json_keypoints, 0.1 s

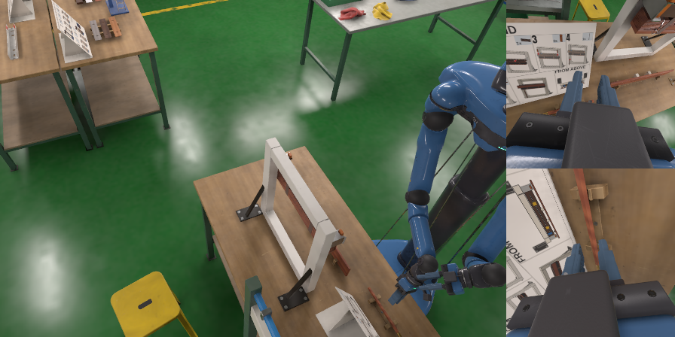R 517 196 952, 51 7 -85, -86 12 -50, 24. L 547 232 1248, 66 -52 -55, -52 -84 17, 25. Base. Camera 1369 366 2521, -35 -53 -77, -85 52 3
{"right": {"points": [455.2, 187.0, 1054.3, 535.9, 193.1, 963.0, 497.9, 198.2, 940.6]}, "left": {"points": [467.9, 294.7, 1313.5, 535.0, 213.5, 1251.7, 558.6, 251.4, 1244.1]}, "base": [0.0, 0.0, 0.000]}

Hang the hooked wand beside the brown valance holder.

{"right": {"points": [459.0, 189.1, 1052.1, 539.3, 195.0, 960.5, 501.2, 200.1, 938.2]}, "left": {"points": [472.9, 297.5, 1310.7, 539.7, 216.1, 1248.9, 563.3, 253.9, 1241.1]}, "base": [10.1, 7.2, -0.002]}
